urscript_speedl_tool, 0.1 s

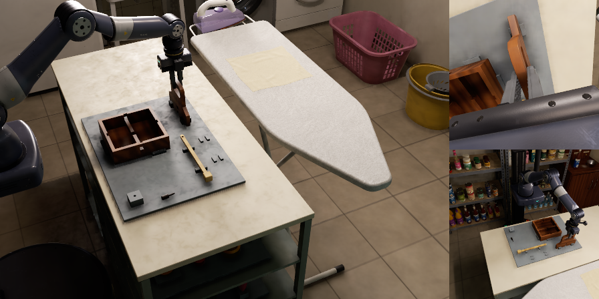R -187 1057 1632, 0 100 0, 91 0 41, 13. Base. Camera 1198, -1 64 77, 100 2 0

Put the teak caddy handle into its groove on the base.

speedl(in_tool([0.001, 0.002, -0.109, 0.00, 0.00, 0.00]), a=5)
rq_move(254)
set_base([0.000, 0.000, 0.00])
